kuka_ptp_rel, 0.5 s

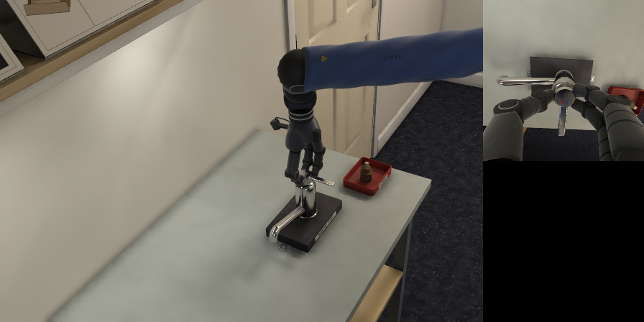R joints 136 27 -133 89 -74 40 -149, 829 -250 1024, -1 -1 -100, 36 -93 1, 29, tips 0 -26 176, 15 26 178, -15 24 178. Torso joints 480. Camera -25 416 1896, 70 -39 -60, -56 -82 -10

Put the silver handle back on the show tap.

PTP_REL {A1 0.28, A2 -0.16, A3 0.01, A4 -0.27, A5 -0.33, A6 0.34, A7 -0.30}
GRIP(14.4)
SET_thumb({thumb_x 0.0, thumb_y -17.5, thumb_z 6.5})
SET_index({index_x 0.0, index_y 11.9, index_z 4.1})
SET_middle({middle_x 0.0, middle_y 12.7, middle_z 4.9})
